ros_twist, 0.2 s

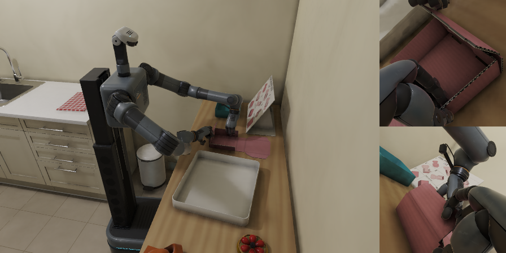R 484 92 917, 42 39 -82, 60 56 57, 29, tips 18 15 108, 27 77 109, 6 44 75, -13 40 67. L 616 217 886, 6 24 -97, 24 94 24, 0, tips 17 -36 123, 24 -50 123, 6 -49 123, -13 -47 120. Base. Camera 549 -1271 1851, -11 84 -53, 99 12 -3

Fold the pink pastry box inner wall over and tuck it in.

right_twist: {linear: {x: 0.099, y: -0.051, z: -0.023}, angular: {x: 0.17, y: -0.16, z: 0.28}}
right_gripper: {position: 0.029}
right_thumb: {thumb_x: 0.000, thumb_y: 0.000, thumb_z: 0.000}
right_index: {index_x: 0.000, index_y: 0.000, index_z: 0.000}
right_middle: {middle_x: 0.000, middle_y: 0.000, middle_z: 0.000}
right_ring: {ring_x: 0.000, ring_y: 0.000, ring_z: 0.000}
left_twist: {linear: {x: 0.000, y: 0.000, z: 0.000}, angular: {x: 0.00, y: 0.00, z: 0.00}}
left_gripper: {position: 0.000}
left_thumb: {thumb_x: 0.000, thumb_y: 0.000, thumb_z: 0.000}
left_index: {index_x: 0.000, index_y: 0.000, index_z: 0.000}
left_middle: {middle_x: 0.000, middle_y: 0.000, middle_z: 0.000}
left_ring: {ring_x: 0.000, ring_y: 0.000, ring_z: 0.000}
cmd_vel: {linear: {x: 0.000, y: 0.000}, angular: {z: 0.00}}
